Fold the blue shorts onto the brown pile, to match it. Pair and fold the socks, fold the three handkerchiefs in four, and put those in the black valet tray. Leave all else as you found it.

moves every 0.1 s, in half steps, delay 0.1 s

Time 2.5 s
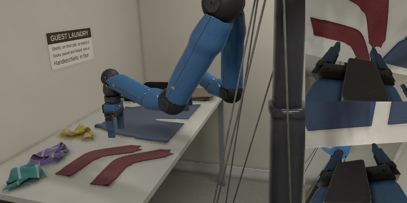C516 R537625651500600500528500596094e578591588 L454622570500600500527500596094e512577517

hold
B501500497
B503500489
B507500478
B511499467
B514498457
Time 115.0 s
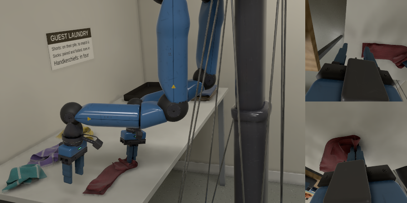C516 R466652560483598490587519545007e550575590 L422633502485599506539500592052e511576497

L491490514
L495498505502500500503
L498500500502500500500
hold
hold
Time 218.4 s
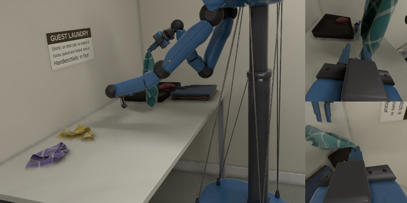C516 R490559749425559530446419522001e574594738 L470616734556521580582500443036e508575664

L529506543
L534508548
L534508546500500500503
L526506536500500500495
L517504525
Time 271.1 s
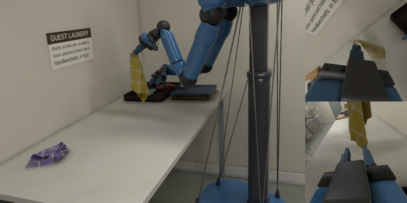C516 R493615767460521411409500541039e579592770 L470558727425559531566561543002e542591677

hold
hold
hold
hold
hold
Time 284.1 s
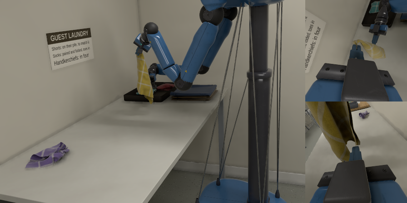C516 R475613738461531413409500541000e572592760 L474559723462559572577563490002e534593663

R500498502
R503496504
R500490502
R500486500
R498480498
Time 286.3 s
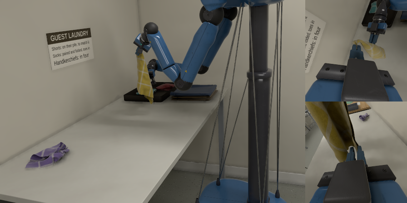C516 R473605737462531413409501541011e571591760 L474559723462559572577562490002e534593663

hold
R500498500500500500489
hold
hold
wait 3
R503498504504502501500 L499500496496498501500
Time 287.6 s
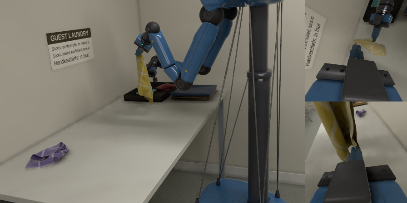C516 R476604740457541420411492544001e575593759 L474560721457562565576564489002e535593664

R519490523530508506500 L498514482483488508500
R519488523530510506500 L498516482481488508500
R519486521528510506500 L498516482481488508500
R519486521528508506500 L500516482483488508500
R521484520530508506500 L501516484483488508500
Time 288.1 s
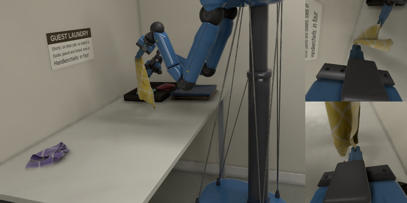C516 R481601746447558437416474547001e581596756 L474564716446568549572568486002e538594665

R520482518530508506500 L499518484483490508500
R518482519530510506500 L499518484483490508500
R519482521528510506500 L499518484484488510500
R518478519528508506500 L499520484482488510500
R520478518530508506500 L499520486481488508500
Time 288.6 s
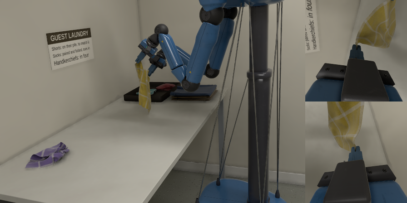C516 R486596752439569460422456545001e587598753 L473569711436570531569570483002e544596666

R520476518530510506500 L499522486483488508500
R518474517529510504500 L499522486483490508500
R517472515529510504500 L500522488483490508500
R517472515528508506500 L500524490484488510500
R517472513526508507500 L500524490483488508500
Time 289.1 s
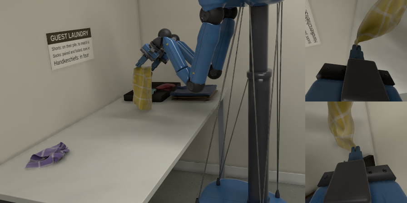C516 R491590756433573484428442538001e590599750 L473575708429569514566572478002e550598665

R515472511526508505500 L502522491485490507500
R512478508519506504500 L501518496489494506500
R507486505513504503500 L499512496493496504500
R502492502 L500508498
hold
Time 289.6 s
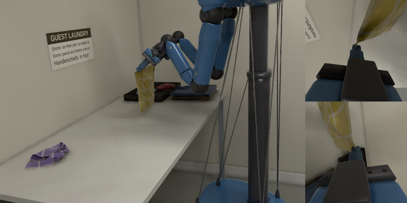C516 R495583760429570505434431528001e592600748 L473581705424565498563573474002e555599663

hold
hold
hold
hold
hold
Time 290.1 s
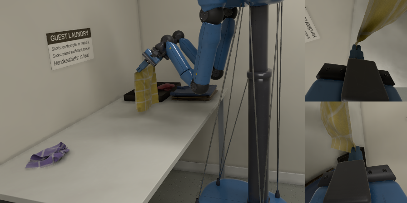C516 R495583760429570506434430528001e591600748 L473582705424565498563573474002e555599663

hold
R500500500502500500500
hold
hold
hold
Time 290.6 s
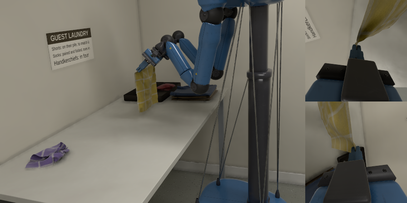C516 R495583760429570506434430527001e591600748 L473582705424565498563573474002e555599663

hold
hold
hold
hold
hold
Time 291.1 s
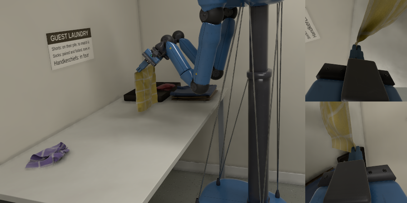C516 R495583760429570506434430527001e591600748 L473582705424565498563573474002e555599663

hold
hold
hold
hold
hold
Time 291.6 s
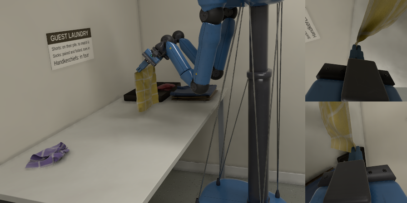C516 R495583760429570506434430527001e591600748 L473582705424565498563573474002e555599663

hold
hold
hold
hold
R506500499 L505500497
R509502496500500498500 L509502494
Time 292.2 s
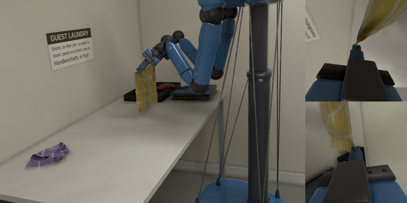C516 R495583760429570506434430527001e591600748 L473582705424565498563573474002e555599663

R515504493 L515504493500500498500
R521506492499500496500 L518506490497500496500
R525506491497500495500 L522508487497500496500
R524506489497500495500 L524508489499500496500
R522508489499500496500 L522508489499500496500
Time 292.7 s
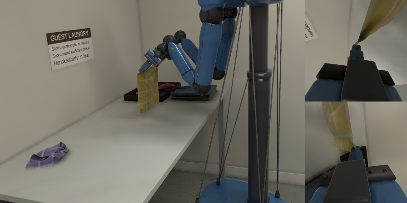C516 R500584758431572506432433528001e594600747 L477583703425566497565571473002e557600660

R521508492499500496500 L520508488
R515504495499500496500 L516506490500500498500
R511502496 L511502494
R505502497500500498500 L505502497498500498500
hold
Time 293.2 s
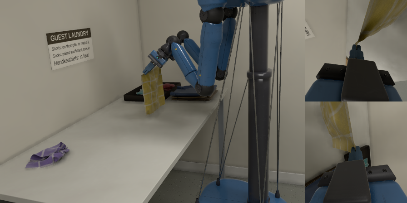C516 R505586756434575505429435529001e597601746 L482585700427568497566570473002e560601657

hold
hold
L500498500
hold
R500500500 L500500500
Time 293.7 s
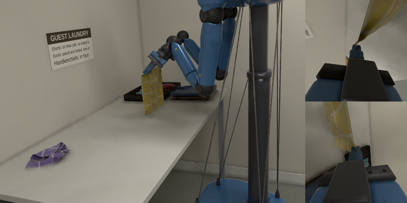C516 R505586756434575505429436529001e597601746 L482585700427568496567569472002e560600657

R496506503 L496508501
R493514504 L491516504
R485522507 L483524508
R478528511 L477528509
R470528512498500498500 L470528512502500498500
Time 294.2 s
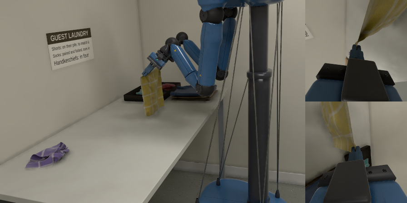C516 R503589757434575505429436529001e598601746 L480588701427568496567569472002e560601657

R464526516 L462526516499500496500
R459526517 L459524517
R459526517500500498500 L460524516499500496500
R462526516 L462526516499500496500
R464528516 L462528516
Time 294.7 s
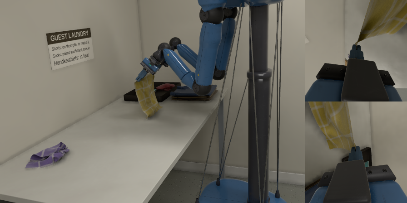C516 R494596760435576504428437529001e594600748 L471595705429570496568568472002e556600660

R464530516500500500500 L464530516500500498500
R464528516 L466530515
R466530515500500498500 L466530515500500498500
R466532515 L466530513497500496500
R466532515 L464530514
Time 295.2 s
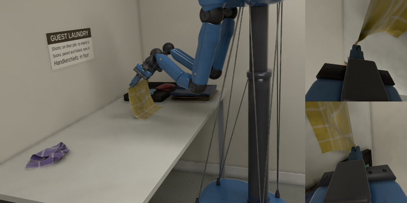C516 R483605765436577503427438530001e588599749 L460604710431572495570565472002e551598663

R466532513 L464532516500502498500
R466530513 L466532515500502498500
R468530513 L468532513500500498500
R470530512 L470530512500500498500
R472528512 L472528512500500498500
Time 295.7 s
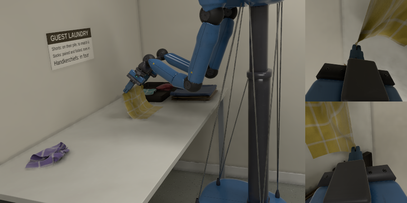C516 R473614769436577503427438530001e583597751 L450614714433574494572563471002e546596667

R480522510 L479520508500500498500
R485514507 L487514507
R495506503 L495506503
L498500500
hold
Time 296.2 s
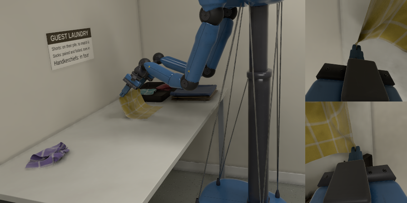C516 R467620771436577503427438530001e580596752 L445619716434575494573562471002e542594669

hold
R500500500
L502500500
R507502496 L507502496
R517506494 L517506492
R529512490 L527510490
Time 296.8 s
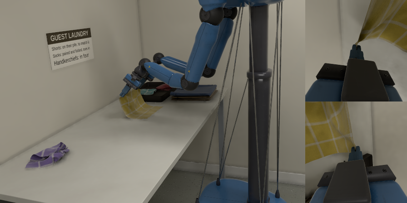C516 R468620771436577504427438530001e581596752 L445619716434575494573562471002e543595668

R536514486500500502500 L536514488
R542518485 L540518488500500502500
R542522485502500502500 L542522485
R540526486502500502500 L540526486
R540530486500500502500 L540530486500500502500
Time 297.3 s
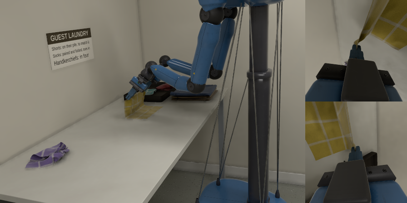C516 R478625768435576504428437529001e591600749 L455624712433574494572563471002e551598663

R538532488 L538532486
R536532488500498502500 L538532486
R536532486 L538532488500500502500
R536534486501500504500 L536534488
R534534489 L534536487500500502500
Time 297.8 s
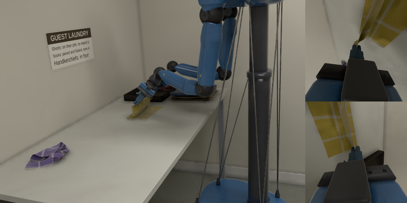C516 R488634764434575504429436529001e604602746 L466632709432573494571564471002e560601655

R533534491503500504500 L534538487501500504500
R531536492503500504500 L532538487501500504500
R531538490501500504500 L531538490503502504500
R527536490501500504500 L527538490
R523534493 L523536491500500502500
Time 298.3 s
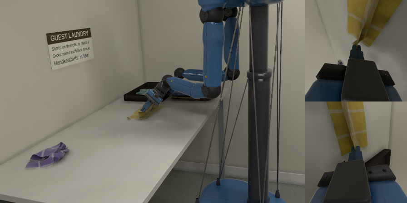C516 R497643762432573505431433528001e616602744 L474642706430571495569566472002e568602647

R517526494 L517528494
R511520496500500502500 L511520496500500502500
L505510497
R502502500
hold
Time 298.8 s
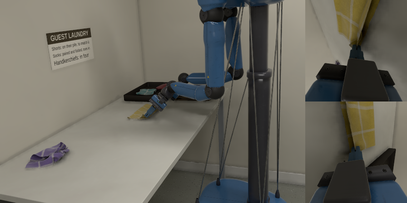C516 R501650760430571506432432528001e621601743 L479650704428570496568568472002e570602644

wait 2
R500498500500500500514 L500496500500500500514
R500494500500500500520 L500494500500500500520
R500492500 L500494500
R500492500 L500494500
R500492500 L500492500
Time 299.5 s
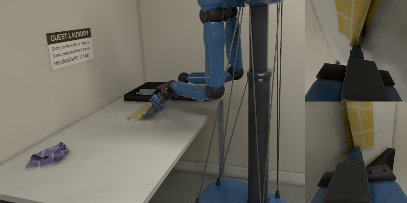C516 R501649760430571506432432528004e621601743 L479649704428570496568568472004e570602644

R504494499 L502492500
R518496496 L514496499
R532496495 L526496497
R541486491501502496500 L535488491503504495500
R545474489500502492507 L540476484506508491503
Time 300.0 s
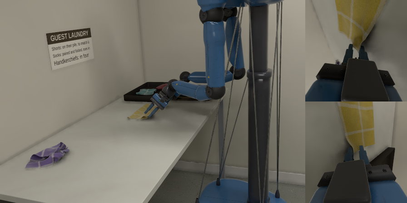C516 R505648759430572506432432528021e625601742 L482647704429570496568568472022e572602642

R534458489499500486500 L533456471511512483500
R521448492498498482510 L518442459514516477504
R507452493499490478500 L502444451513516475500
R494464491499480478513 L491452445514516477500
R487474488499478478500 L482460440514514481500
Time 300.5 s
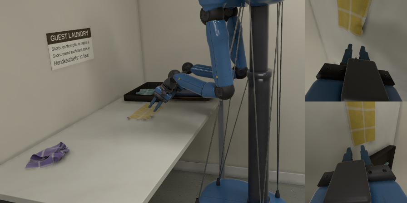C516 R513637757441581504423442526032e626600742 L489635695442581511575559470026e581600635

R487482486500480480500 L479468437513512483500
R487488486501484484500 L481476447509510486500
R490494490500490490500 L486486460506508491505
R495498495499494494500 L491494477
R500500498500498498504 L498498492
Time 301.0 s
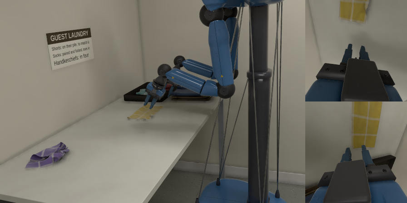C516 R510632754455589496411456512034e613602745 L484627680457586527580550467026e582601641

hold
L500500502500500500505
L500500500500500500497
hold
R500500500500500500497
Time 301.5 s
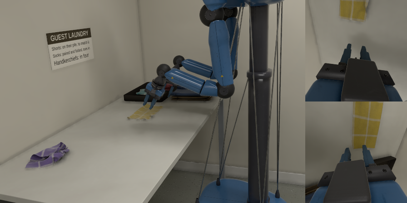C516 R510632753456590495411456511038e612602745 L484627679457586527580550467031e582601641

hold
R500498500
R500498500500500500507
hold
hold
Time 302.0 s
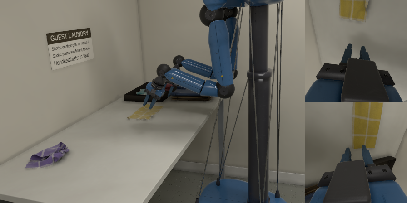C516 R510632753456590495411456511035e612602745 L484627679457586527580550467028e582601641

R493500497502494498500
R486500493505488495503
R481502490509482492500
R475502487511476492505
R470502484512472489500
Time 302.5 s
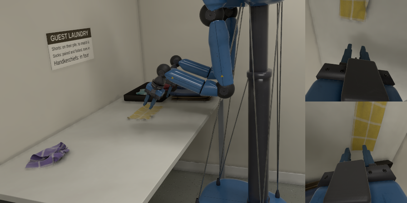C516 R507633752459591495409459502039e607602745 L484627679457586527580550467028e582601641

R470504484512470487500
R470504484512468487500
R470504484514468489504
R470506486514468489500
R472508485512470487500
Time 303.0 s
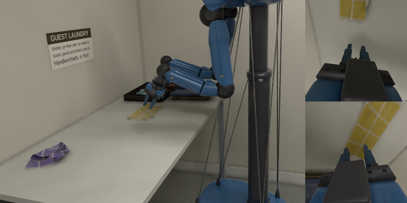C516 R498634747472596497410472468044e593600746 L484627679457586527580550467028e582601641

R472508485512470487500
R472508485514468489504
R472508485514468489500
R474508485512470487500
R474510485510470488500
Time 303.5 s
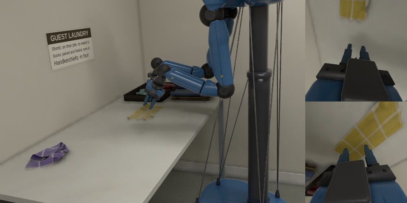C516 R490637743484599502422489439048e579596744 L484627679457586527580550467028e582601641

R472512485506468489500
R470514486500466490500
R470516486498466490503
R473520487498466490500
R477524486498466490500
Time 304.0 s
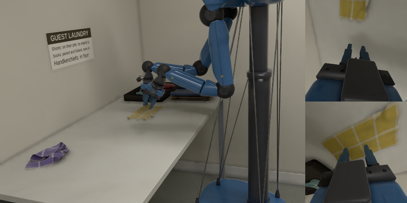C516 R483640739493600502441498419048e567590742 L484627679457586527580550467028e582601641

R484530491498472492500
R491534496499478494500
R498536498499486496500
R500532500
R502520502
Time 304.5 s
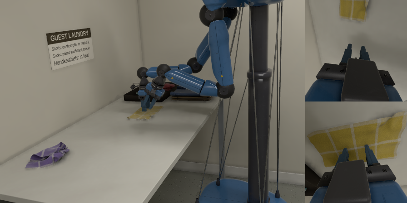C516 R479650737501600500463500407051e559585742 L484627679457586527580550467028e582601641

hold
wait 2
R500500500
R500502500
R500504500
R500504500
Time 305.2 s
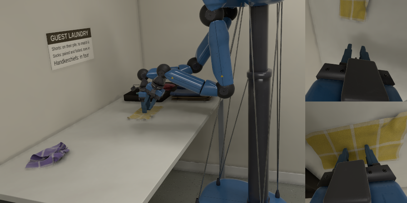C516 R480652737500600500463500407051e559586742 L484627679457586527580550467028e582601641

R500504500
R500504500
R500502500500500500490
R500502500
R500504500
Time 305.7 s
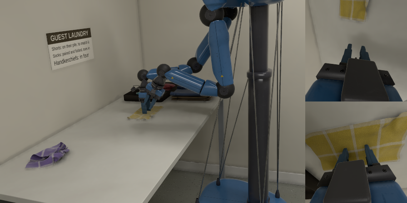C516 R480653737500600500463500407051e559585742 L484627679457586527580550467028e582601641

hold
hold
R502506500
R502506500500500500494
hold
